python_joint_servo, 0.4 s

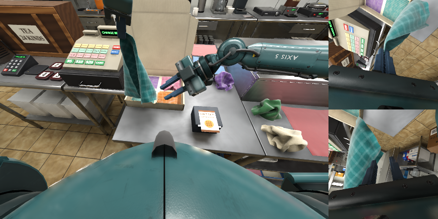R joints 98 47 -98 117 -55 40 108, 388 -6 232, -5 79 -61, -83 -37 -42, 30. L joints 137 21 -105 99 -77 100 -17, 450 114 393, 40 33 -85, -91 0 -42, 2. Torso joints 435. Base. Head 0 52. Camera 104 0 496, 62 0 -79, 0 -100 0
right.servo_j([1.709, 0.825, -1.705, 2.040, -0.968, 0.702, 1.892])
right.gripper.move(0.030)
left.servo_j([2.387, 0.374, -1.826, 1.723, -1.335, 1.741, -0.299])
left.gripper.move(0.002)
torso.move(0.435)
base.move(0.000, 0.000, 0.000)
head.move(0.001, 0.908)

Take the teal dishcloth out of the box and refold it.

right.servo_j([1.658, 0.866, -1.673, 2.079, -1.060, 0.669, 1.656])
left.servo_j([2.387, 0.375, -1.826, 1.724, -1.336, 1.741, -0.299])
left.gripper.move(0.000)
head.move(-0.002, 0.906)
